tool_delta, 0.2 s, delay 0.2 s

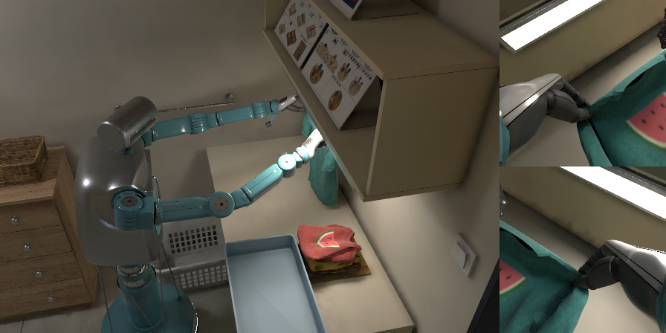R 280 961 1448, 79 36 50, 30 -93 19, 0, tips 13 37 126, 18 49 125, 5 49 126. L 228 962 1689, 93 35 -13, -35 93 5, 0, tips 14 -39 125, 21 -50 126, 4 -50 126. Base. Camera 1378, -2 60 80, 100 3 0

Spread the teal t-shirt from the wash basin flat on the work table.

R509465486504500500500t504524491i502488495m500494497 L511535487495500500501t503478492i498514495m500507496 B500500500
